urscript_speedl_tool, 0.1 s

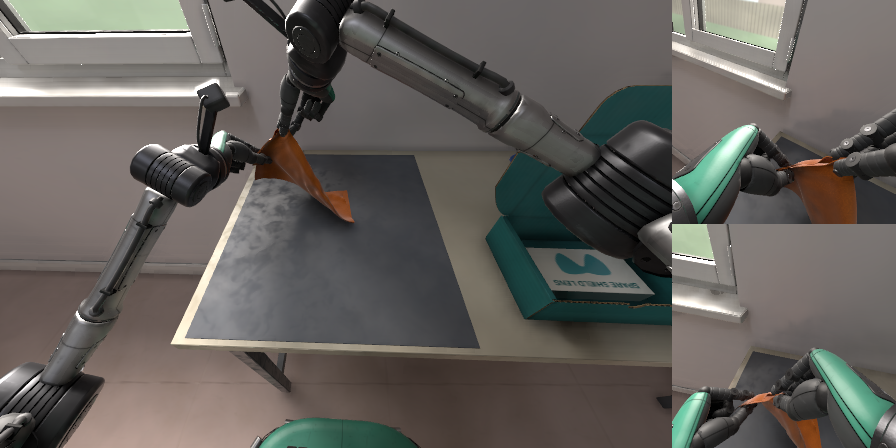R -95 198 424, -46 88 8, 19 1 98, 0, tips 15 38 125, 25 47 125, 2 46 125, -10 43 56, -22 42 51. L -153 264 428, 55 60 58, 66 10 -74, 0, tips 14 -39 125, 17 -52 126, 7 -45 63, -10 -42 56, -22 -42 51. Base. Head 3 34. Camera 394, -1 74 67, 100 1 0

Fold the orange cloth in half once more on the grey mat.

speedl(in_tool([-0.012, 0.039, -0.050, 0.02, 0.09, -0.08]), a=5) # right
rq_move(255) # right
set_thumb([0.000, 0.000, 0.000]) # right
set_index([0.000, 0.000, 0.000]) # right
set_middle([0.000, 0.000, 0.000]) # right
set_ring([0.000, 0.000, 0.000]) # right
set_little([0.000, 0.000, 0.000]) # right
speedl(in_tool([0.064, -0.028, -0.020, -0.27, -0.28, 0.32]), a=5) # left
rq_move(255) # left
set_thumb([0.000, 0.000, 0.000]) # left
set_index([0.000, 0.000, 0.000]) # left
set_middle([0.000, 0.000, 0.000]) # left
set_ring([0.000, 0.000, 0.000]) # left
set_little([0.000, 0.000, 0.000]) # left
set_base([0.000, 0.000, 0.00])
set_head([0.00, 0.00])
